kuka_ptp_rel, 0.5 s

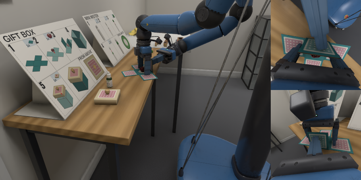R joints 7 -15 77 96 -59 62, 415 -64 49, 60 79 -16, 80 -60 0, 0. L joints -34 17 70 0 -87 64, 458 -39 14, 0 0 -100, -50 87 0, 93. Torso joints 765. Base. Camera 276 847 354, 22 -86 -45, -97 -24 -2

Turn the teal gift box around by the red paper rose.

R: PTP_REL {A1 -0.56, A2 -7.65, A3 9.44, A4 -6.56, A5 9.25, A6 7.19}
